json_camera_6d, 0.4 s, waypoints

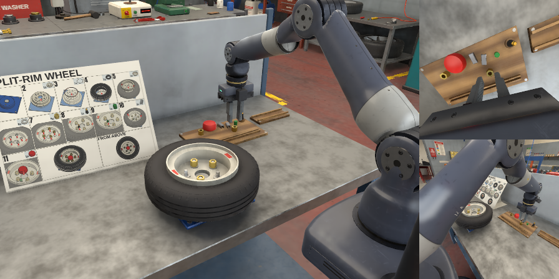R 85 -75 1206, -1 88 48, 89 -21 41, 27. Base. Camera 573, 2 -88 -48
{"arm": {"position": [0.085, -0.075, 1.206], "rotation": [-0.462, -0.432, 0.774, 0.887, -0.211, 0.412], "gripper": 0.027}, "base": [0.000, 0.000, 0.000]}

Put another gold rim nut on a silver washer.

{"arm": {"position": [0.086, -0.047, 1.221], "rotation": [-0.470, -0.428, 0.772, 0.882, -0.215, 0.418], "gripper": 0.027}, "base": [0.000, 0.000, 0.000]}
